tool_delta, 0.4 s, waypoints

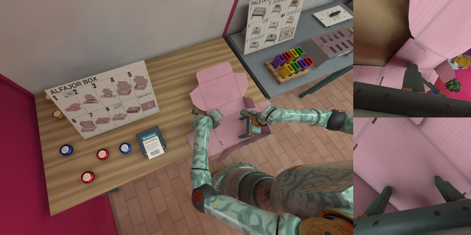R 384 820 263, -20 98 4, 17 0 98, 96. L 247 801 315, 55 71 44, 55 -70 45, 0. Base. Camera 1636, 3 93 36, 100 -3 0

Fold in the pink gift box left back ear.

R499501507500500500501 L498490437495491509500 B500500500
